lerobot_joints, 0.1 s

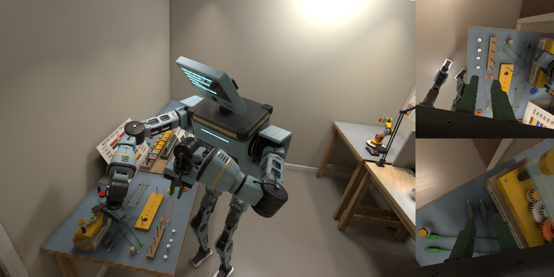R joints 103 19 -109 66 75 -65 -142, 637 -163 118, 29 -12 -95, 27 -94 20, 30. L joints 109 30 -70 102 94 -100 -83, 469 94 375, 9 -16 -98, 40 -90 18, 21. Torso joints 474. Base. Camera 915 578 995, -68 -54 -49, -65 75 8
{"right_j1.pos": 102.7, "right_j2.pos": 18.7, "right_j3.pos": -108.8, "right_j4.pos": 66.4, "right_j5.pos": 75.0, "right_j6.pos": -64.6, "right_j7.pos": -142.1, "right_grip.pos": 27, "left_j1.pos": 108.8, "left_j2.pos": 29.9, "left_j3.pos": -70.3, "left_j4.pos": 102.0, "left_j5.pos": 93.6, "left_j6.pos": -99.7, "left_j7.pos": -83.5, "left_grip.pos": 19, "t1.pos": 474.5, "forward.pos": 0.0, "left.pos": 0.0, "turn_left.pos": 0.0}

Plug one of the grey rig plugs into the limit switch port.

{"right_j1.pos": 102.4, "right_j2.pos": 18.6, "right_j3.pos": -108.8, "right_j4.pos": 66.2, "right_j5.pos": 74.9, "right_j6.pos": -64.5, "right_j7.pos": -142.0, "right_grip.pos": 27, "left_j1.pos": 108.8, "left_j2.pos": 29.9, "left_j3.pos": -70.3, "left_j4.pos": 102.0, "left_j5.pos": 93.6, "left_j6.pos": -99.7, "left_j7.pos": -83.5, "left_grip.pos": 19, "t1.pos": 474.5, "forward.pos": 0.0, "left.pos": 0.0, "turn_left.pos": 0.0}
